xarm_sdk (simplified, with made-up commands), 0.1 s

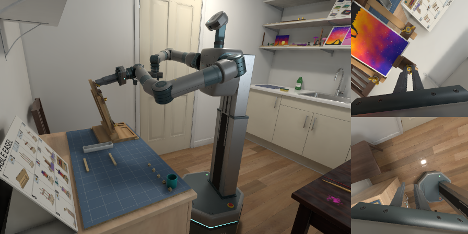R 394 -379 1015, 0 0 -100, -97 26 0, 30. L 802 -21 1142, 94 22 -28, 3 73 68, 14. Base. Camera 721 1193 1324, -30 -90 -31, -95 30 5
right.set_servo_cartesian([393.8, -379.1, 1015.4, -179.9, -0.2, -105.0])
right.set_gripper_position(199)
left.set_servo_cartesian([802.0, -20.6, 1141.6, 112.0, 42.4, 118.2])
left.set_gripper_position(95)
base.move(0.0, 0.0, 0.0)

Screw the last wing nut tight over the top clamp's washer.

right.set_servo_cartesian([393.9, -379.2, 1015.5, -180.0, -0.2, -105.0])
left.set_servo_cartesian([802.4, -19.8, 1140.4, 106.3, 5.7, 104.9])
left.set_gripper_position(1)
base.move(-0.2, 0.0, 0.0)
